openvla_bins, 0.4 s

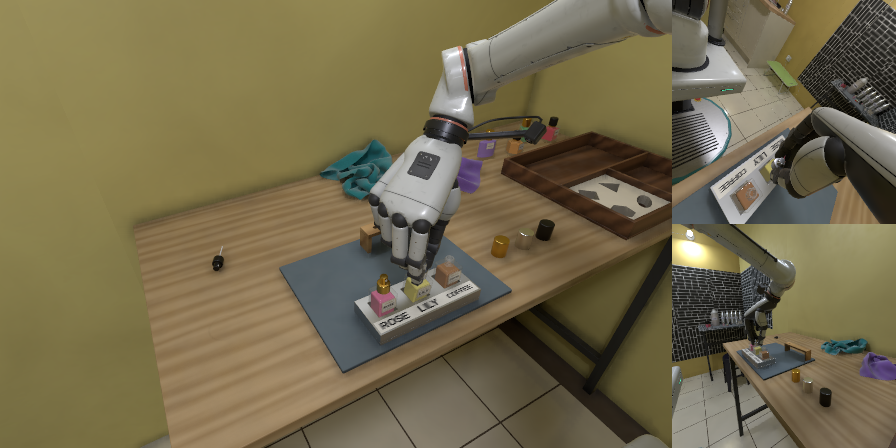R 132 65 627, 3 81 58, -62 47 -63, 3, tips 24 48 177, 29 85 180, 8 60 170, -14 61 79, -31 60 72. Camera 513, -3 -82 -58

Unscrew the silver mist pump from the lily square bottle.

128 128 128 128 128 128 25 127 123 128 128 134 128 128 137 130 128 128 129 128 128 128
